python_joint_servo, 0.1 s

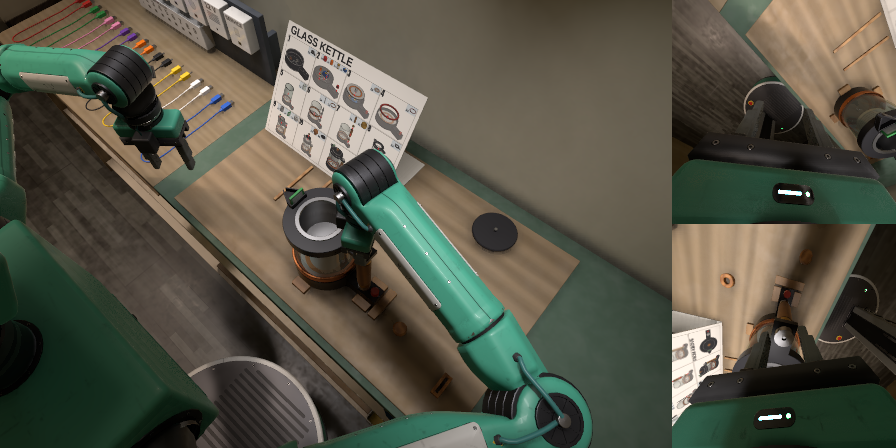R joints 80 36 -71 116 -93 105 -35, 500 -121 215, 0 0 -100, -92 -39 -1, 42. L joints 96 66 -77 136 -75 100 -73, 386 270 272, 0 -1 -100, 59 -81 1, 59. Torso joints 622. Base. Camera 217 -350 916, 35 37 -86, 65 -75 -6
right.servo_j([1.389, 0.623, -1.238, 2.016, -1.615, 1.831, -0.610])
right.gripper.move(0.042)
left.servo_j([1.684, 1.158, -1.347, 2.372, -1.303, 1.753, -1.267])
left.gripper.move(0.059)
torso.move(0.622)
base.move(0.000, 0.000, 0.000)

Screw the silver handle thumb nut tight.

right.servo_j([1.390, 0.620, -1.238, 2.014, -1.614, 1.832, -0.610])
right.gripper.move(0.038)
